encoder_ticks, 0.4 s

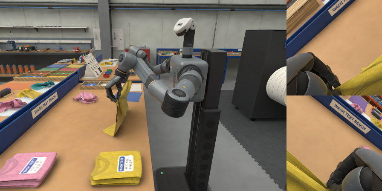R joints 31 57 -12 144 62 -115 66, 439 -197 255, -20 2 -98, 98 -8 -20, 0, tips 16 48 120, 24 54 124, 6 58 125, -13 51 121. L joints 44 74 -27 138 74 -94 62, 474 181 256, -20 1 -98, -98 8 20, 0, tips 19 -44 121, 25 -59 125, 6 -56 125, -13 -51 121. Torso joints 650. Base. Camera 375 1086 606, -5 -94 -35, -100 5 1
2397,2694,1911,3682,2753,738,2794,0,16,48,120,24,54,124,6,58,125,-13,51,121,2554,2892,1740,3613,2886,979,2752,0,19,-44,121,25,-59,125,6,-56,125,-13,-51,121,650,0,0,2048

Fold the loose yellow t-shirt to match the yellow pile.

2534,2817,1938,3653,3016,739,2872,0,20,68,109,23,40,117,6,47,120,-13,52,121,2660,2907,1775,3581,3050,891,2760,0,22,-69,108,23,-39,116,6,-46,120,-13,-52,121,650,0,0,2048
